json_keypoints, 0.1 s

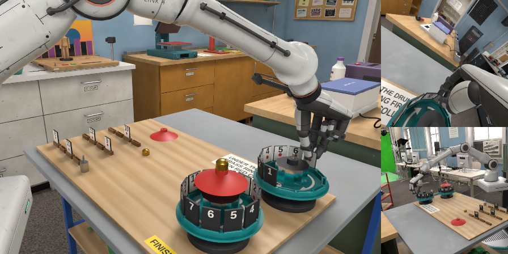R 883 105 127, 7 1 -100, 95 30 7, 0, tips 22 56 177, 34 76 178, 9 77 178, -14 61 79, -32 60 72. Base. Camera 335 -515 465, 29 89 -34, 95 -31 2
{"arm": {"points": [874.5, 104.2, 246.5, 873.7, 102.2, 126.1, 892.7, 108.2, 127.6], "thumb": [21.7, 55.6, 176.5], "index": [33.9, 76.1, 178.1], "middle": [9.2, 76.8, 177.9], "ring": [-14.2, 61.3, 79.4], "little": [-31.5, 59.8, 72.0]}, "base": [0.0, 0.0, 0.000]}

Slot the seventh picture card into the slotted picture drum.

{"arm": {"points": [870.4, 112.8, 246.7, 869.7, 111.4, 126.3, 887.6, 120.2, 127.7], "thumb": [23.4, 65.7, 173.5], "index": [32.6, 71.5, 176.5], "middle": [8.6, 73.0, 175.5], "ring": [-14.3, 61.6, 79.2], "little": [-30.8, 59.3, 72.3]}, "base": [-0.2, 0.1, 0.000]}
